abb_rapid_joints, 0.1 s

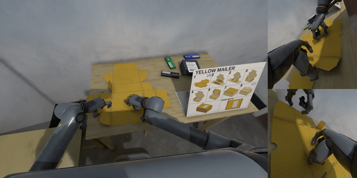R joints 6 38 -53 112 12 -36 19, 452 -29 6, 15 14 -98, 69 70 21, 9, tips 17 28 107, 26 64 109, 6 44 75, -13 40 67. L joints -17 29 -19 128 41 -58 -27, 418 145 52, 11 -12 -99, -63 76 -17, 35, tips 15 -10 111, 27 -80 111, 6 -44 75, -13 -40 67. Torso joints 698. Base. Head -6 54. Camera 119 -6 663, 58 -6 -81, -10 -99 0
T_ROB_R: MoveAbsJ [5.6,38.1,-52.6,111.9,12.5,-36.1,18.6], vmax, fine, tool0;
T_ROB_R: g_MoveTo 9.1;
T_ROB_R: Set_thumb [17.1,28.4,107.5];
T_ROB_R: Set_index [25.5,64.1,108.5];
T_ROB_R: Set_middle [5.6,44.0,75.1];
T_ROB_R: Set_ring [-13.1,40.5,66.8];
T_ROB_L: MoveAbsJ [-16.7,29.2,-18.8,128.0,40.9,-58.1,-26.6], vmax, fine, tool0;
T_ROB_L: g_MoveTo 35.2;
T_ROB_L: Set_thumb [15.4,-10.2,110.8];
T_ROB_L: Set_index [26.9,-79.8,111.3];
T_ROB_L: Set_middle [5.6,-44.1,74.7];
T_ROB_L: Set_ring [-13.1,-40.4,66.7];
Set_torso [697.8];
Set_base [0.0,0.0,0.0];
Set_head [-5.7,54.4];

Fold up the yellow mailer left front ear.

T_ROB_R: MoveAbsJ [5.3,37.3,-52.9,109.6,12.3,-34.3,18.3], vmax, fine, tool0;
T_ROB_R: g_MoveTo 13.8;
T_ROB_R: Set_thumb [17.9,23.8,112.0];
T_ROB_R: Set_index [25.4,64.2,108.6];
T_ROB_R: Set_middle [5.6,44.0,75.2];
T_ROB_R: Set_ring [-13.1,40.4,66.0];
T_ROB_L: MoveAbsJ [-14.7,26.5,-22.2,129.4,35.9,-60.4,-22.3], vmax, fine, tool0;
T_ROB_L: g_MoveTo 32.2;
T_ROB_L: Set_thumb [20.3,-13.4,110.2];
T_ROB_L: Set_index [27.5,-79.9,111.3];
T_ROB_L: Set_middle [5.6,-44.1,74.8];
T_ROB_L: Set_ring [-13.2,-40.4,66.8];
